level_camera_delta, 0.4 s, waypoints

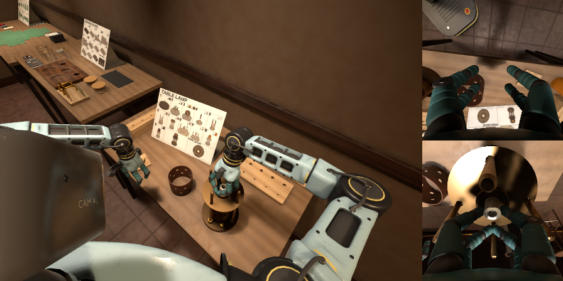R 49 622 350, -20 96 -21, 72 0 -70, 20, tips 18 -18 130, 19 18 131, -19 6 127, -19 -6 127. L -281 662 431, -2 100 1, -83 -2 56, 45, tips 19 31 131, 19 -30 131, -19 -31 131, -19 31 131. Base. Camera 857, 2 72 69, 100 -2 0

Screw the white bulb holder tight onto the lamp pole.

R496500515500624500485t500512496i500479491m500492496r500508496 L500500500500500500501t500499500i500500500m500501500r500500500 B500500500
